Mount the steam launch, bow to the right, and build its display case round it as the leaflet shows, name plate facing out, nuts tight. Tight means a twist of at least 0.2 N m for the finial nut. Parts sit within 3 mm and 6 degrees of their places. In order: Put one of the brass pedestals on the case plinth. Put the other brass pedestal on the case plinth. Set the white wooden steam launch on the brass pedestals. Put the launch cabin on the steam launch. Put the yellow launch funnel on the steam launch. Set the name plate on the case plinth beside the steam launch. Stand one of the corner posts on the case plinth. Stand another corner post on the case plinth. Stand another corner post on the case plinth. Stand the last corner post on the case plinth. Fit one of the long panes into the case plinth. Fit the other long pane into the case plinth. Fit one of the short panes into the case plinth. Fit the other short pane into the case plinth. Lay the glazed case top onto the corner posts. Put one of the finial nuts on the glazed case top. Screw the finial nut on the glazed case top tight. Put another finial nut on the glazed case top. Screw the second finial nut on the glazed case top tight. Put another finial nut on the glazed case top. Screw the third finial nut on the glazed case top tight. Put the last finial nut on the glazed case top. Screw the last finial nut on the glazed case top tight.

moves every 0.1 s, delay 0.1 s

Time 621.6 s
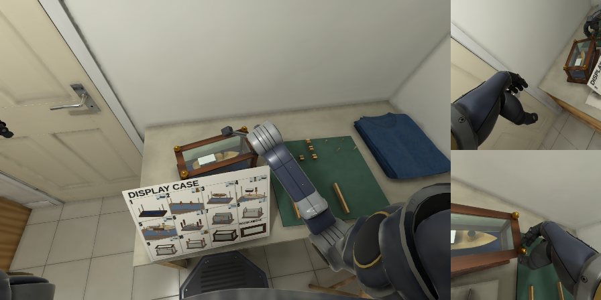C556 R526648350500600499516501599025t515527625i524566626m506567625r490540566l479539559e565630269 L385580302508598519465521409066t515494625i521413625m504413625r488412622l473411609e381590218 E491556

R502499498501447500500
R502499499501447500500
R502500500500447501500
R503500500500447501500e539476532
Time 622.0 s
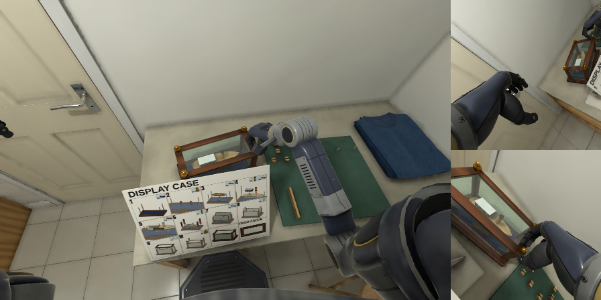C556 R527648350501600500440500580025t515527625i524566626m506567625r490540566l479539559e572629266 L385580303508598520465521409066t515494625i521413625m504413625r488412622l473411609e381590218 E491556

R503499499500447501500
R503499499500447501500
R502498499500447501500
R502498500500447500500
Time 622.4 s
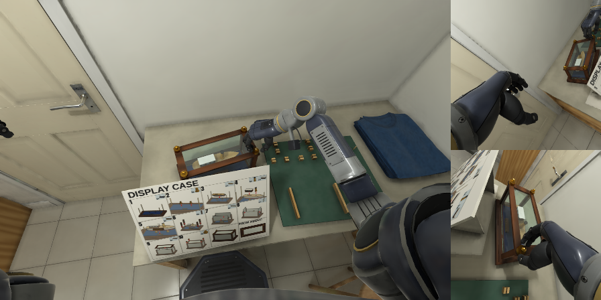C556 R527649350500600500401500511025t515527625i524566626m506567625r490540566l479539559e586617281 L385580302508598520465521409066t515494625i521413625m504413625r488412622l473411609e381590218 E491556

R501499501500447500500t500506500i500494500m500496501
R501501500500447500500
R501503500500454500500t500506500i500494500m500495500e482472538
R501505500500476501500t501503499i500498499m500498499
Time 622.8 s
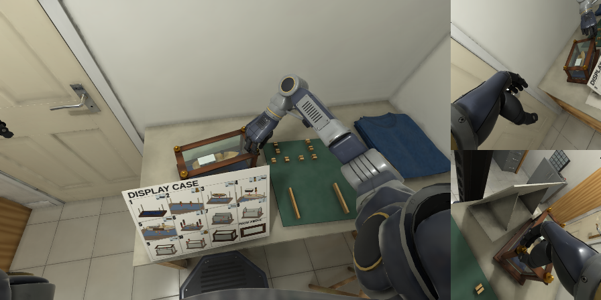C556 R528649350500600500418500442017t515531625i524562626m506564626r490540566l479539559e583604302 L385580302508598519465521409066t515494625i521413625m504413625r488412622l473411609e381590217 E491556

R501507499500502500500t501507498i499496499m500495498r500500499l500500499
R502506497500528500500t500500499i500499500m500499500l500499500
R502505498500546500500t501506498i500497499m500497499
R501506499500553500500t502508498r500501498l500500499e515531453
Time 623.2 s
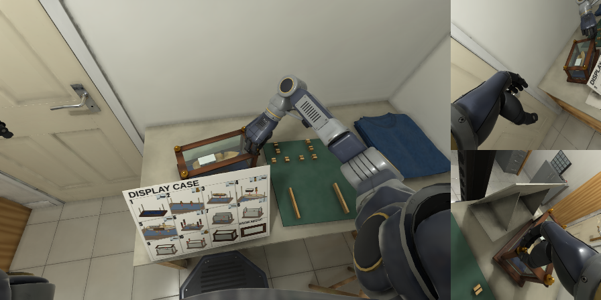C556 R528650350500600500420500440012t514533624i524558625m506562625r490540566l479539559e583603303 L385580302508598520465521409066t515494625i521413625m504413625r488412622l473411609e381590218 E491556

R501505499500554500500t503508499l500501498
R501505499500554500500i499498500r500500497
R500505499499554500500m500496499r500500498l500501498
R500505499499554500500
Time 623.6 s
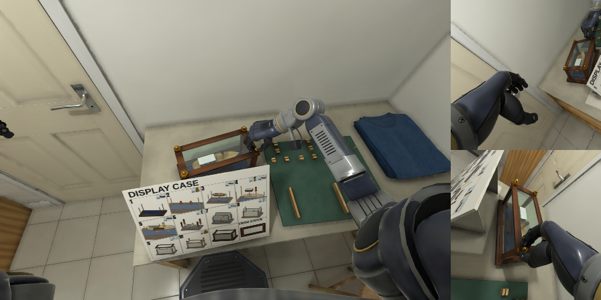C556 R527650350500600500403500526011t513534624i524558625m506563625r490541563l479540557e586617283 L385580303508598520465521409066t515494625i521413625m504413625r488412622l473411609e381590218 E491556

R500505500500554500500
R500505500500554500500t503507498i499497499r500501499l501500499
R500505500500554500500t503509497i499496499m500495498r500501498l501500498
R500505501500553500500t503510497m500494498r500501497e470511486
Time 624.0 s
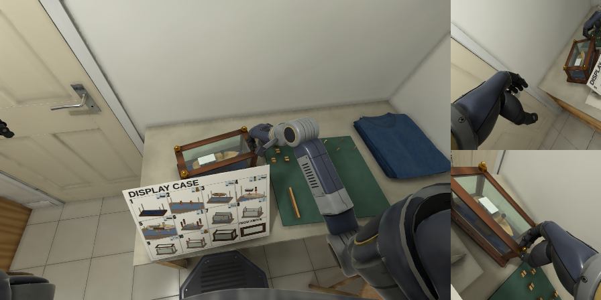C556 R527650351500600500443500582010t513535624i524558625m506563625r490541562l479540556e574628266 L385580303508598520465521409066t515494625i521413625m504413625r488412622l473411609e381590219 E491556

R501505501500552500500t503510497i499496499l500501498e484504502
R501505500500551500500t504511497i499496499m500493498r499501498l500501498e492499518
R501504501500548501500t503509498i499497499m500495498l500500499e495495529
R501500500500529501500t501503499i500499499m500498499r500500501l500499500e498495524
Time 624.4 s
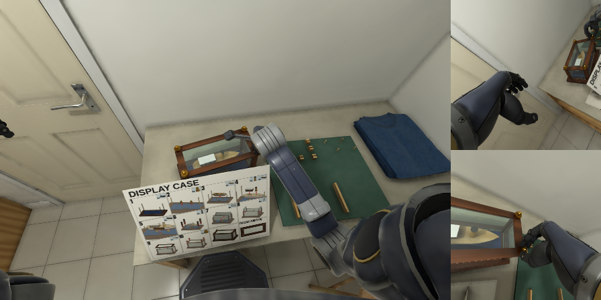C556 R527650351500600500526500597009t512535624i523557625m506562626r490542559l479541553e566630267 L385580303508598520465521409066t515494625i521413625m504413625r488412622l473411609e381590219 E491556

R501495500t500499500i500501500m500501500l500499501
Rt500498500i500503500m500502500
R501496499t500497500i500504501m500504500
Rt500496500i500505500m500505500
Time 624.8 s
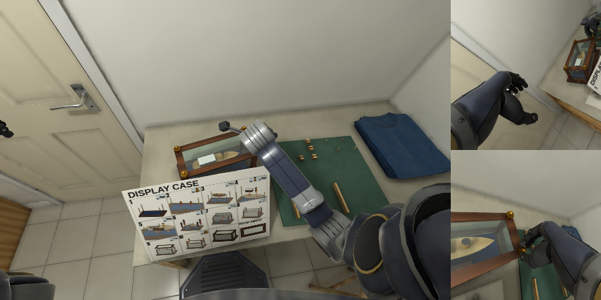C556 R526649351500600500541500591013t512533624i523559624m506564625r490542560l478540554e565628273 L385580302508598519465521409066t515494625i521413625m504413625r488412622l473411609e381590218 E491556

Rt502495500i500506500m500502500r500499503l500500502
Ri500505500r500498503l501499503
R502500500500497500500i500504501r500499504
R502500499500478500500t501499501r500499503l501499503
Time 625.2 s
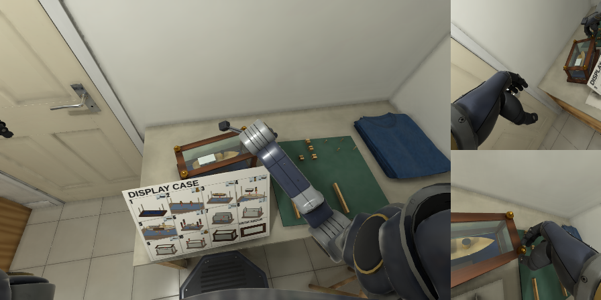C556 R526648351500600500541500591023t514528624i523565625m506567625r490540563l479539556e565628274 L385580302508598520465521409066t515494625i521413625m504413625r488412622l473411609e381590218 E491556

R501499497500458500500r500500502l500500502
R502498497501451500500t501499500r500500502
R502499498501449501500l500500501e516497490
R502500500500449501500l500500501
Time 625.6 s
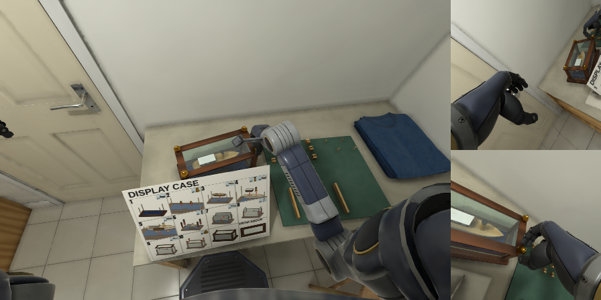C556 R526648350500600500481500598024t515527624i523567626m506567625r490540566l479539559e567630264 L385580302508598520465521409066t515494625i521413625m504413625r488412622l473411609e381590218 E491556

R503500500500449500500
R503500499500449500500
R503499499500449501500
R503499499500448501500
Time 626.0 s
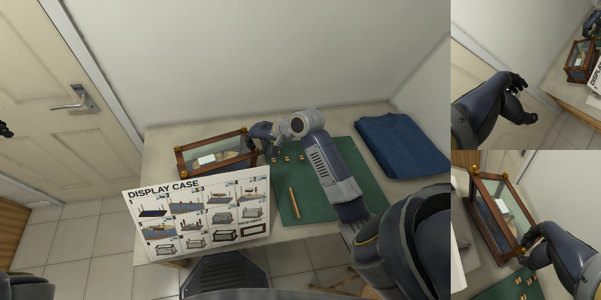C556 R527649350501600500423501564025t515527624i523567626m506567625r490540566l479539559e580624271 L385580303508598519465521409066t515494625i521413625m504413625r488412622l473411609e381590218 E491556

R502499499500448501500
R502499499500449501500
R502499500500449500500t500503500i500495500m500496500
R501500501500449500500t500504500m500495500e489467548
